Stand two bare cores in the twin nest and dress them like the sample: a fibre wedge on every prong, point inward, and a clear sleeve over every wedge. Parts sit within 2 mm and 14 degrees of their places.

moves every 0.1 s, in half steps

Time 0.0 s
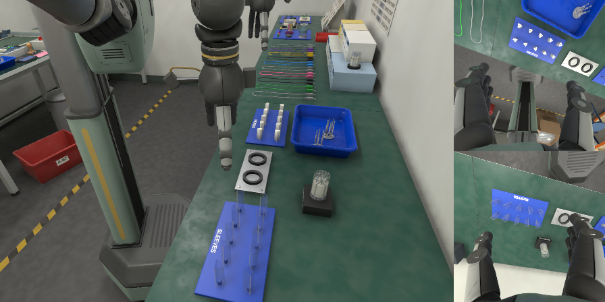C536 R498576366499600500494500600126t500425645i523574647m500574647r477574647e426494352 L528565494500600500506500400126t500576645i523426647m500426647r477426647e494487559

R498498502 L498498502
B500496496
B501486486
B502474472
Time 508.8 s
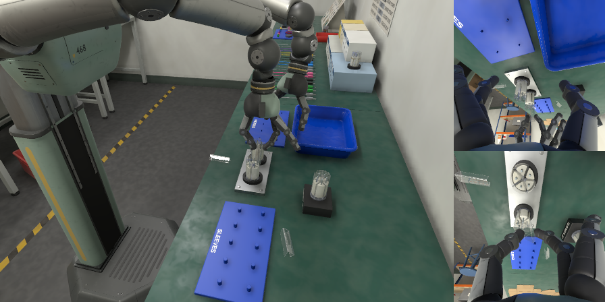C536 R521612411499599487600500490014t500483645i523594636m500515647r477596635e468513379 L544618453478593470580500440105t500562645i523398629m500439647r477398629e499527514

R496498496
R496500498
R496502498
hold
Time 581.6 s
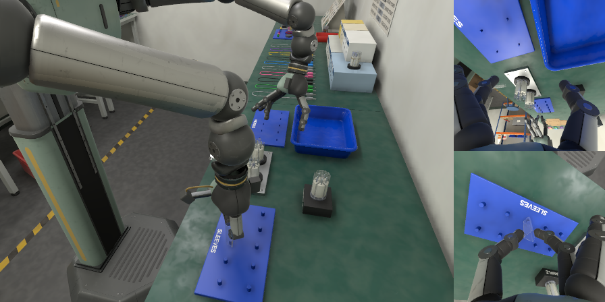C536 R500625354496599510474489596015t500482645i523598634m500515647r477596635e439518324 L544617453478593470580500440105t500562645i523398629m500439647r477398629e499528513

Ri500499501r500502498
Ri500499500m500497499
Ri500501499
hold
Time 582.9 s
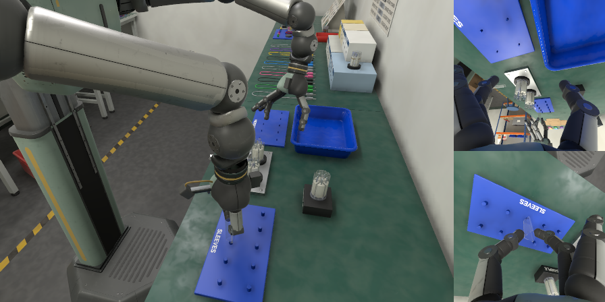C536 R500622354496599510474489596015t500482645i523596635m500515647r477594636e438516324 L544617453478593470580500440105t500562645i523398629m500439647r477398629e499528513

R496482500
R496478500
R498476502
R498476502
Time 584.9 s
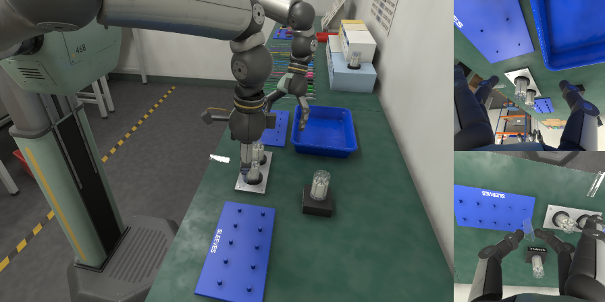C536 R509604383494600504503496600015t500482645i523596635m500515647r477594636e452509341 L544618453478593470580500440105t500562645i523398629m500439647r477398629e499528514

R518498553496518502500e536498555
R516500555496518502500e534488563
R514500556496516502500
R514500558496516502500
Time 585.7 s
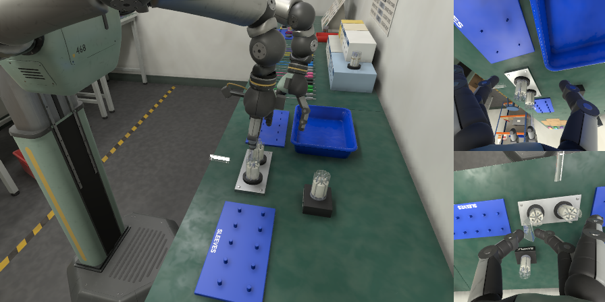C536 R517604406490599501529502596015t500482645i523596635m500515647r477594636e464507365 L544618453478593470580500440105t500562645i523398629m500439647r477398629e499528514

R513498540496512502500
R511500532498510500500
R507502522500506500500
R505504516500504500500
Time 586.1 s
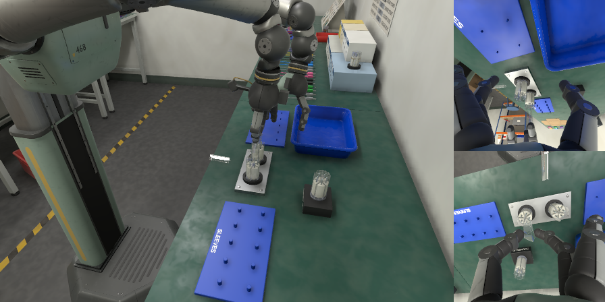C536 R520604413489599500535504594015t500482645i523596635m500515647r477594636e466508375 L544618453478593470580500440105t500562645i523398629m500439647r477398629e499528514

R502504510
R500502508500502500500
hold
hold
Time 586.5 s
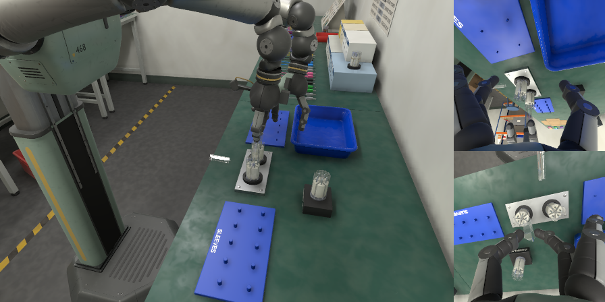C536 R521605415489599500537504593015t500482645i523596635m500515647r477594636e467509377 L544618453478593470580500440105t500562645i523398629m500439647r477398629e499528514

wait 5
R496498498
R496498496
hold
hold
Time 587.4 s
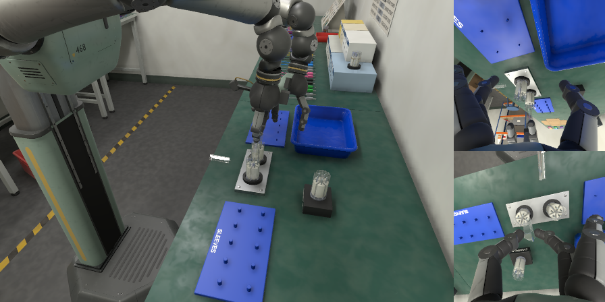C536 R520605414489599500536504593015t500482645i523596635m500515647r477594636e467509377 L544618453478593470580500440105t500562645i523398629m500439647r477398629e499528514

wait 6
R496502500
R496504500502502502500
R498506500
R498508498
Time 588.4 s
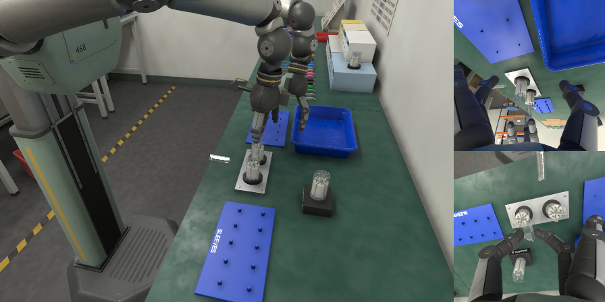C536 R521606414488599501537504593015t500482645i523596635m500515647r477594636e467510377 L544618453478593470580500440105t500562645i523398629m500439647r477398629e499528514

R498508498
R498506498
R498506498
R498506498
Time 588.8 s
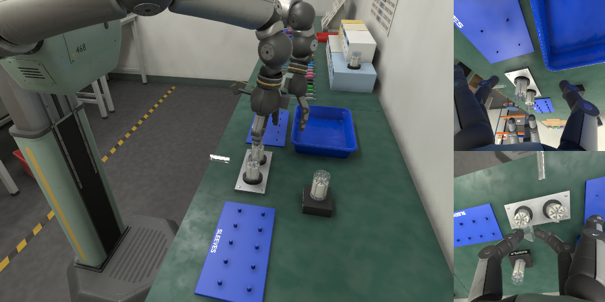C536 R521608414488599501537504593015t500482645i523596635m500515647r477594636e467512377 L544618453478593470580500440105t500562645i523398629m500439647r477398629e499528514

R498504496
R496504496
R496504496
R496504496
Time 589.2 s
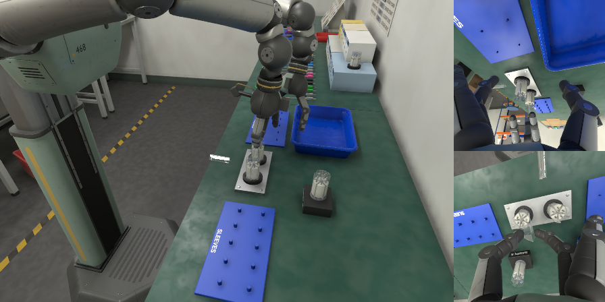C536 R521609414488599501537504593015t500482645i523596635m500515647r477594636e468512377 L544618453478593470580500440105t500562645i523398629m500439647r477398629e499528514

R496504496
R496504498
hold
R496500500
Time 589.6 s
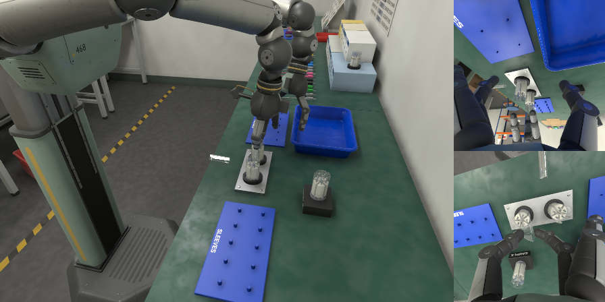C536 R521610414488599501537504593015t500482645i523596635m500515647r477594636e468513377 L544618453478593470580500440105t500562645i523398629m500439647r477398629e499528514

hold
hold
R496498498
hold
hold
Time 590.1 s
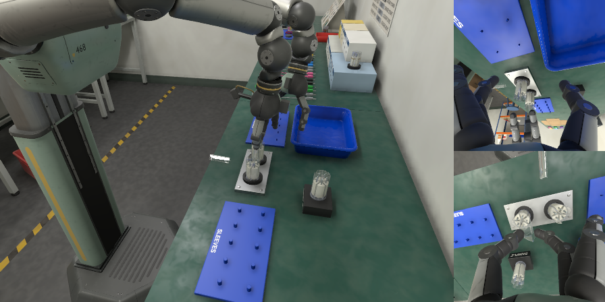C536 R521611414488599501537504593015t500482645i523596635m500515647r477594636e468513377 L544618453478593470580500440105t500562645i523398629m500439647r477398629e499528514

hold
hold
R498500500
R498504500
R496504498
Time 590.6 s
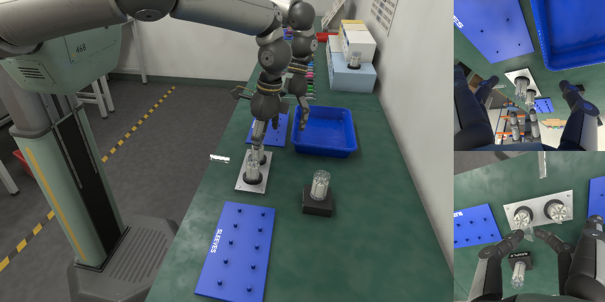C536 R521611414488599501537504593015t500482645i523596635m500515647r477594636e468513377 L544618453478593470580500440105t500562645i523398629m500439647r477398629e499528514

R496502498
hold
R496500500
hold
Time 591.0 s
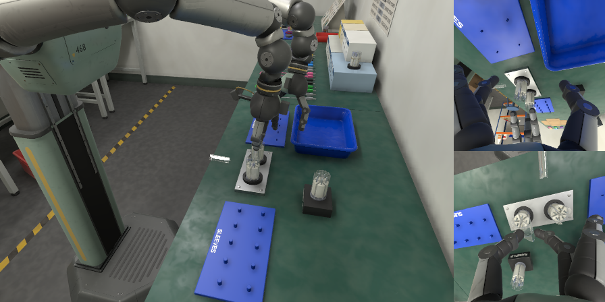C536 R521612414488599501537504593015t500482645i523596635m500515647r477594636e468514377 L544617453478593470580500440105t500562645i523398629m500439647r477398629e499528514

R496500498
R496500498
R496500498
R496500498
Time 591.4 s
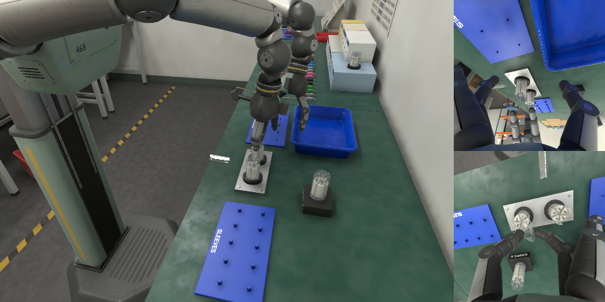C536 R520612414488599501537504593015t500482645i523596635m500515647r477594636e468514377 L544618453478593470580500440105t500562645i523398629m500439647r477398629e499528514

R494500498
hold
R494500498
hold
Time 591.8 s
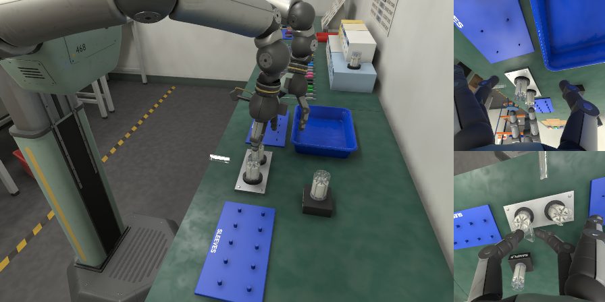C536 R520612414488599501537504593015t500482645i523596635m500515647r477594636e468514376 L544618453478593470580500440105t500562645i523398629m500439647r477398629e499528514

R496500498
R498502500
R498502498
hold
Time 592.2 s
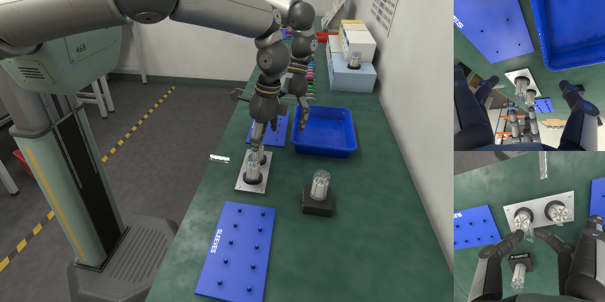C536 R520612414488599501537504593015t500482645i523596635m500515646r477594636e468514376 L544617453478593470580500440105t500562645i523398629m500439647r477398629e499528514

hold
hold
hold
hold
